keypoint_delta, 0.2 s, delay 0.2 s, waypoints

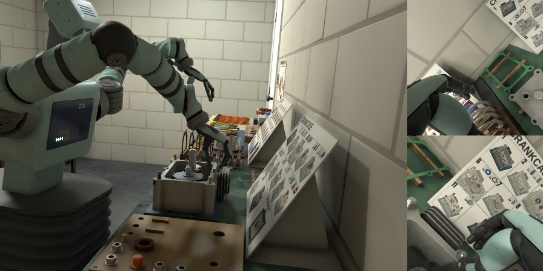R 48 260 989, 0 100 0, 99 0 -12, 22, tips 13 22 105, 18 56 105, 4 57 105. L -16 109 1353, 0 100 0, -99 0 12, 81, tips 13 10 103, 18 -89 104, 3 -90 105. Camera 1241, 1 18 98, 100 -6 0

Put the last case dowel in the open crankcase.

R495494494495501498504501497t500500500i500500500m500500500 L500500500
